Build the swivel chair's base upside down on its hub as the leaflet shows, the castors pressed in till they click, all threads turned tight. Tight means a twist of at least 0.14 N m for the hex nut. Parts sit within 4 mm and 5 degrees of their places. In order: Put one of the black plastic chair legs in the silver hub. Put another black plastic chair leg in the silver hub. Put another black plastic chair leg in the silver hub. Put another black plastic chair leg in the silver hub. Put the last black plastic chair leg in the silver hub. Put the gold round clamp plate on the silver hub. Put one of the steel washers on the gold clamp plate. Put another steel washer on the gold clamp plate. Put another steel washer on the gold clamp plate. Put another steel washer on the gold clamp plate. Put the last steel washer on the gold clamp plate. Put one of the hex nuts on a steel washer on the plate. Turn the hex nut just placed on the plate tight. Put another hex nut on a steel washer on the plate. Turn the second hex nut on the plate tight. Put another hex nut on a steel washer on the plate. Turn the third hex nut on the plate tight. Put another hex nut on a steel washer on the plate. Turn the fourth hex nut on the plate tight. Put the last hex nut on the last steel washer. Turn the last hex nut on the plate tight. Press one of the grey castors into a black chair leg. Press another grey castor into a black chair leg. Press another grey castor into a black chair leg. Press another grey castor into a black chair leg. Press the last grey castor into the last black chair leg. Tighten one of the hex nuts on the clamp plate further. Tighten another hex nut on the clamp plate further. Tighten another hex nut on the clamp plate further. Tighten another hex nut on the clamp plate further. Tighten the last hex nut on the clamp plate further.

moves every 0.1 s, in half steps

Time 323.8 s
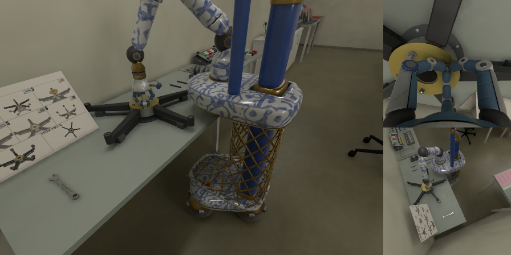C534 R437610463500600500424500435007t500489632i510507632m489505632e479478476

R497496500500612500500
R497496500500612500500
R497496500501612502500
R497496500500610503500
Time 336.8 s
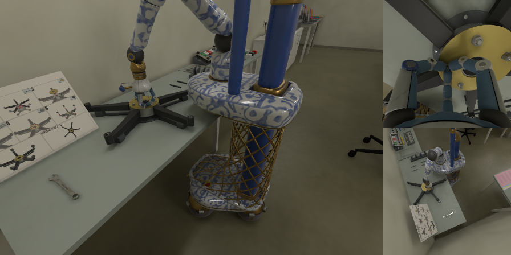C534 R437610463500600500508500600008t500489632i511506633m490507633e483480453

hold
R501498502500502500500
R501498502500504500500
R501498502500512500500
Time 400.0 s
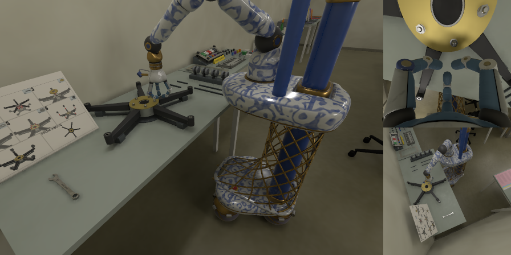C534 R457602470500600500567500574020t500482632i515509633m485509632e518488447

R552500466e531474481
R537506476e518486487
R522510487e509496491
R510508493
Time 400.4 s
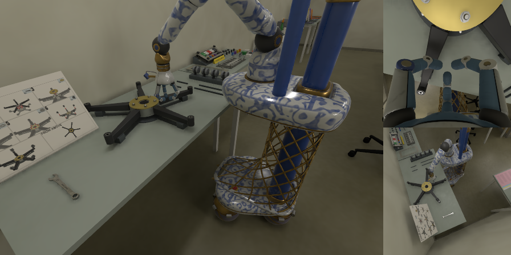C534 R465603464500600501567500574020t500482632i515509633m485509632e522484444

hold
hold
hold
Rt500498503i502502503m497501503
Rt500485511i514508511m486508511
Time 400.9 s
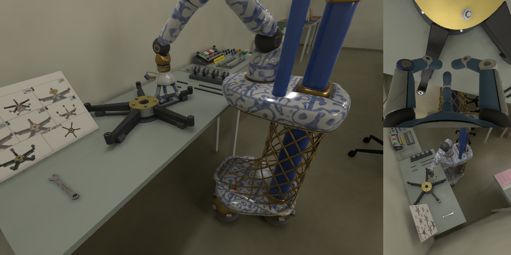C534 R466603464500600500567500574023t500480634i517510634m483510634e522485444

Rt500462517i534520517m466519517
Rt500450512i548527511m453527511
Rt500454503i542524503m458524503
Rt500471497i525515497
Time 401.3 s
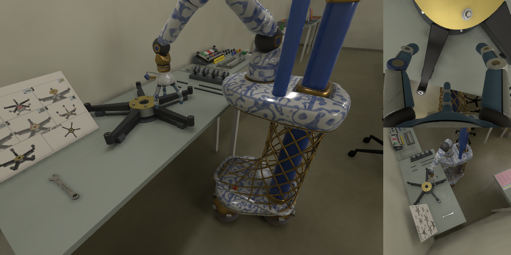C534 R466603464500600500567500574123t500431649i561535650m440535649e522485444

Rt500487497
hold
hold
R509486509498496501500t500510500i496497499m504498499
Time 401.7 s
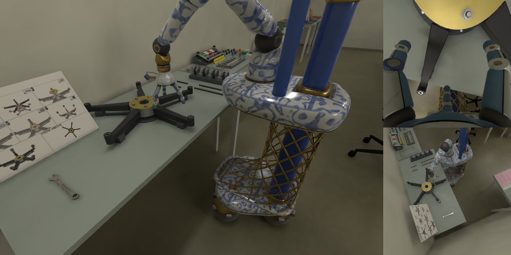C534 R466603464500600500567500574142t500418646i570541647m430541647e522485444

R518472519498490501500t500514500i491494499m509495499
R537466538500484500500i491494500m509495500
R555470554502480499500t500507500i490495500m509495500
R570476568499478498500t500505500i490494500m510494500
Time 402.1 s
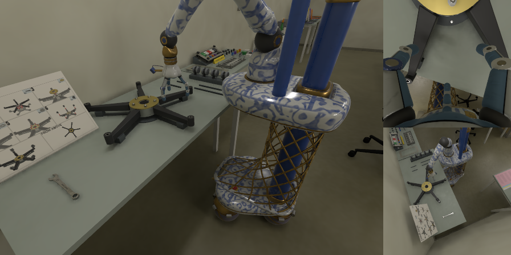C534 R475597473499600500557500582119t500433647i558534647m441534647e528477449

R578482575499476498500t500505500i490495500m509494500
R580488578502476499500t500505500i490494500m509495500
R580492578502476499500t500506500i490494500m510495500
R580494578500474497500t500507500i490494500m510495500
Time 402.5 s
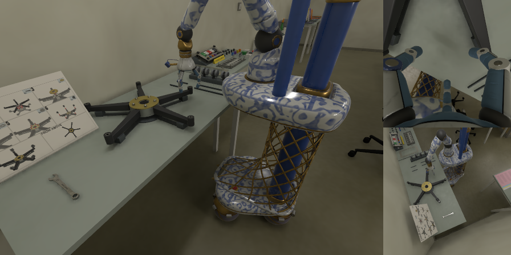C534 R491594489499600500542501591096t500440647i546527647m453528647e535468461

R580494578500474497500t500508500i490494500m510494500
R579494576502476499500t500508500i491495500m510494500
R579496576500476500500t500508500i496498500m504497500
R578496579500474500500t500508500i496498500m504497500
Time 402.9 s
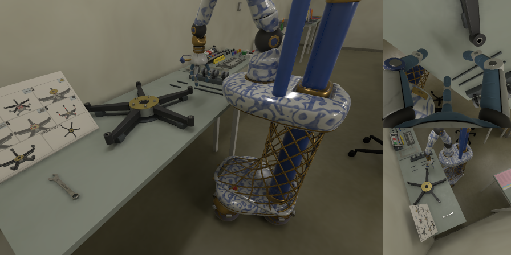C534 R508593506499600499524501597075t500450647i538522647m462522647e542463473

R578496579502474499500t500510500i498499500
R580494578502476499500t500509499i486492497m515492497
R579494576500476497500t500501500i499499500m502499500
R580496578500474497500t500505499i496498499m504498499
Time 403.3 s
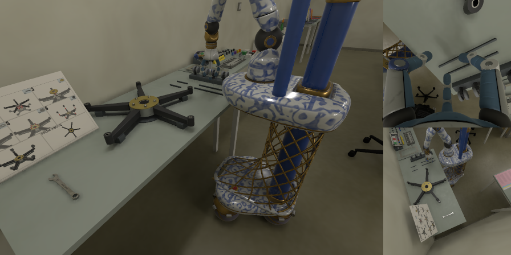C534 R525592522499600499506501600059t500458646i531518646m469518646e549461484

R577496578502474499500t500501500i506503501m494503501
R578494579502476499500t500501500
R578494579502476499500
R578496579502474499500
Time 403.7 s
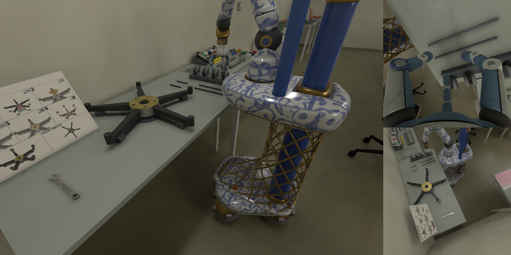C534 R541591539499600499488501599065t500460646i535520647m465520647e554461493

R577496578502474499500
R580498578500474497500e509512547
R580502578500474497500e507516551
R578508579502474499500
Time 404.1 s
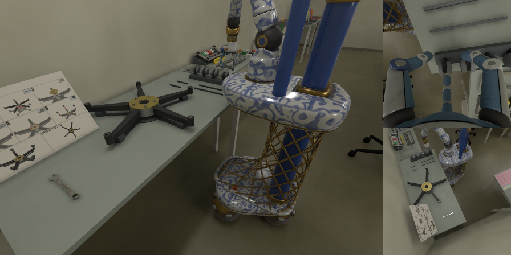C534 R558591555500600499469501595065t500459646i535520647m465520647e557463504

R575514574502476499500
R559530559502480499500
R539544538502484499500
R518544519
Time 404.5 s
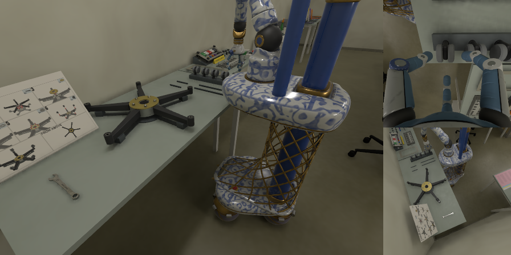C534 R569597566500600499458501591065t500459646i535520647m465520647e560469517

R506536505502496499500
R500520500
hold
hold
R500498500
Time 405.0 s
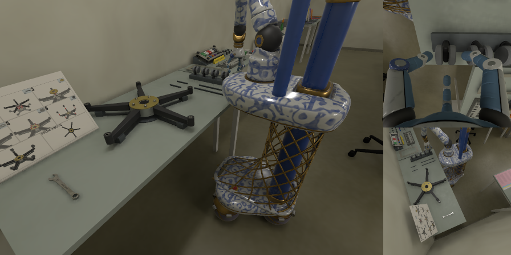C534 R570602566500600500456500590065t500459646i535520647m465520647e560472521

R500500500
R500510497500502500500
R501522494
R501532494
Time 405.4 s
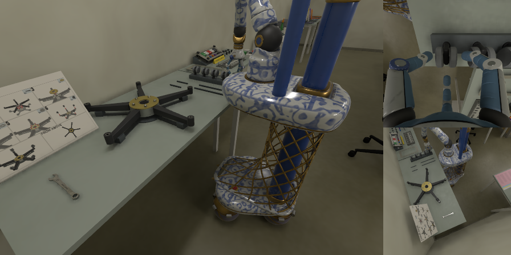C534 R570605566500600500457500590065t500459646i535520647m465520647e560473522

R502538496t500502500i497499500m503499500
R503534498t500504499i495497499m506497499
R502524499t500515496i481489494m519489494
R500512500t500502500i497498500m503498500
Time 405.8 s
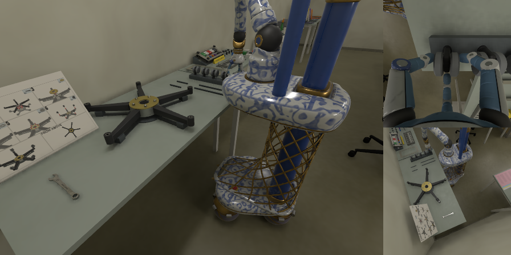C534 R570611565500600500457500590052t500465645i529517645m472516645e561476527

Ri503502501m496502501
Rt500496502i506502502
Ri502500501m501499501
Ri501500500m503498500
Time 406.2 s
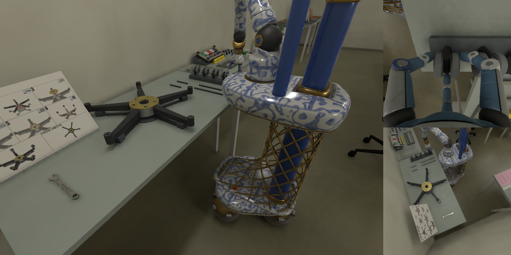C534 R570611565500600500457500590057t500462647i532519647m469517646e561477528

Rm504498500
Rm504498500
Rm504498500
Rm504498500
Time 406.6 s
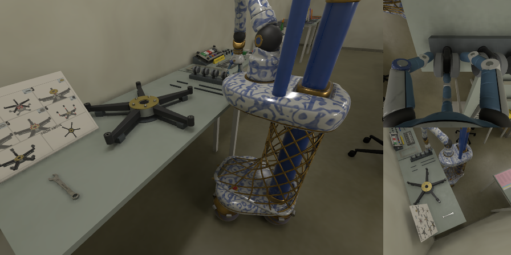C534 R570611565500600500457500590053t500462647i532518646m475514646e561477527

Rm504498500
Rm504498500
Rm504498500
Rm504498500
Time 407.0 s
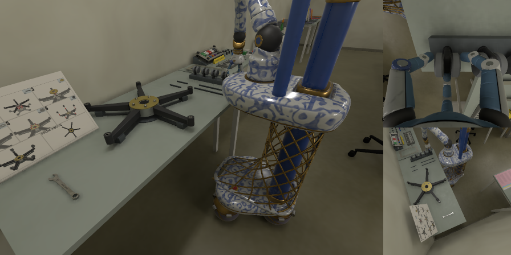C534 R570611565500600500457500590050t500462647i532518646m479512646e561477527

Rm504498500
Rm504498500
Rt500501500m504498500
Rm504497500
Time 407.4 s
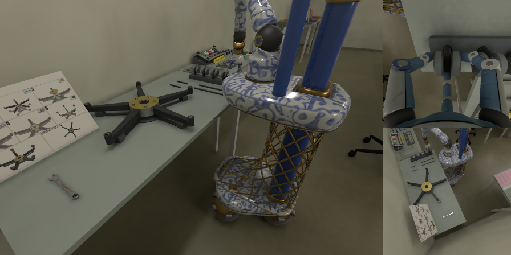C534 R570611565500600500457500590047t500462647i532518646m483510647e561477527

Rm502499500
Rt500516495i481489493m518489489
Rt500532486i463479479m534480472
R499500498t500540478i455474465m541476457
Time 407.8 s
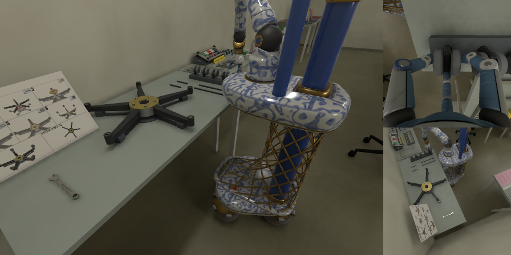C534 R570611565500600500457500590036t500468645i527516645m488507644e561477527

Rt500538479i456475467m539478460
Ri457474467m538479462
Rt500536480
hold
hold
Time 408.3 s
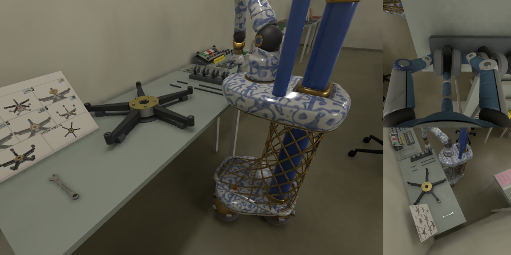C534 R570611565500600500457500590035t500469645i527517645m488507644e561477527

R499480498
R496460498500502500500
R484442487500508500500
R468436476498516501500
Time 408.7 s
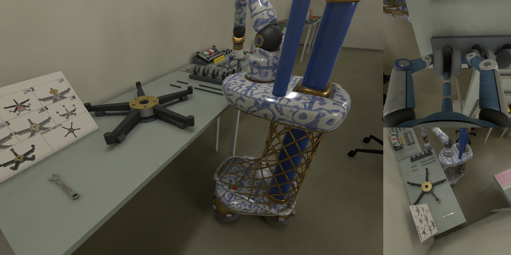C534 R568602564500600500460500592035t500469645i527517645m488507644e560472521

R444446459500522500500
R423462444500528500500
R413474437500530500500
R410480436498530501500i458473467m538479463
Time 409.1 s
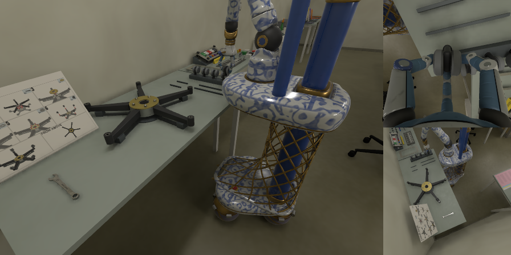C534 R552595552500600500479500598035t500469645i527517645m488507644e554465506

R410486436498530501500
R409488434498530501500
R411490433498528501500
R411490433498528501500e471498442
